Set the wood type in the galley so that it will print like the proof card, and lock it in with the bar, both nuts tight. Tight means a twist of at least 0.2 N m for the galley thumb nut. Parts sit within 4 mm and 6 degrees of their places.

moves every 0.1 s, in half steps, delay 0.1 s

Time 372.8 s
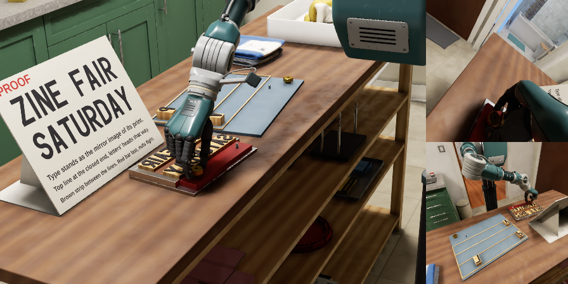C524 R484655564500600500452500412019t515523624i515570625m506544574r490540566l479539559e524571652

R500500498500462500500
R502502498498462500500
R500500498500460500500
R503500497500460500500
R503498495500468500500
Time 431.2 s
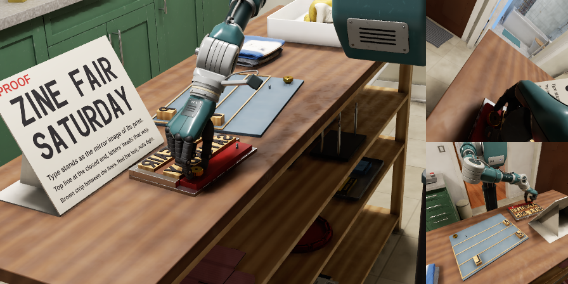C524 R484655564500600500447500415018t515524624i515570625m507543574r490540566l479539559e525573653

R500500500500462500500e493488494
R501498496500460500500
R501498494500460500500
R503500495500462500500
R505502497500464500500
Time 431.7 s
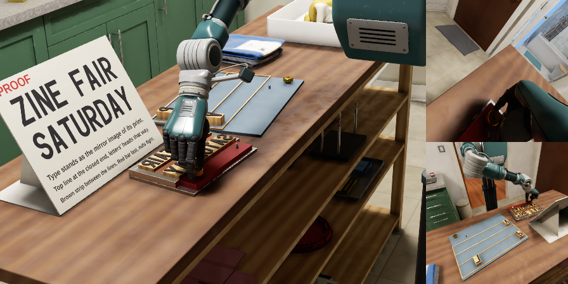C524 R484655564500600500478500403018t515524624i515570625m507543574r490540566l479539559e524573651

R505500497498476500500
hold
R500500498500498500500
Rt500503500i500497500
Rt500505500i500495500
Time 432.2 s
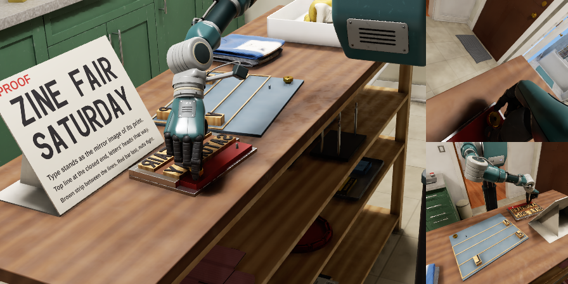C524 R484655564500600499491499400018t515524624i515570625m507543574r490540566l479539559e524576651

Ri500495500
Rt500504500i500495500
Rt500499500i500495500
Rt500503499i500496499
Rt501512497i502489497m500500498r500500498l500501499
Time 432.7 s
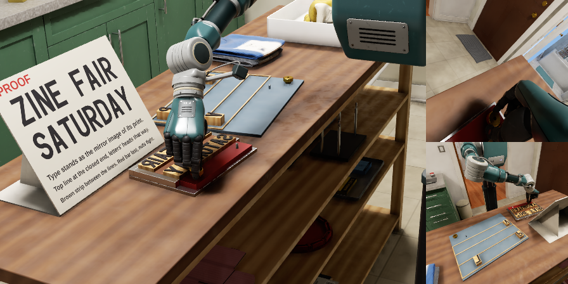C524 R484655563500600499491500400012t515527624i515564626m507543574r490540566l479539559e524576651

Rt502521494i503483494m500500497r500500497l501500497
R502500498500502500500t502523493i503480493m500500497r500500497l501500497
R502500498502516500500i503479492m500500497r500500497l501500497e496480501
R500500498502530500500t502522493m500500497r500500497
R500500498500536500500m500500497r500500497l500500498e499476504
R500500498500538500500m500500497r500500497l500500498e507496508
